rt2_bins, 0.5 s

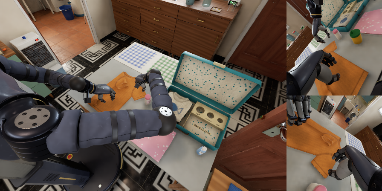R 562 -168 84, 0 0 -100, 30 95 0, 35, tips 15 22 124, 21 71 126, 4 72 126, -12 72 122, -27 74 109. L 363 -58 92, 0 0 -100, -87 49 0, 35, tips 15 -22 124, 21 -72 125, 4 -72 125, -12 -72 122, -28 -74 109. Base. Camera 125 -494 765, 47 33 -82, 57 -82 -1

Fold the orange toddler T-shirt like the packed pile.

0 136 127 104 129 129 146 161 128 128 128 128 128 128 128 128 128 128 128 128 128 128 128 92 100 100 127 129 167 164 128 128 128 128 128 128 128 128 128 128 128 128 128 128 128 128 128 128
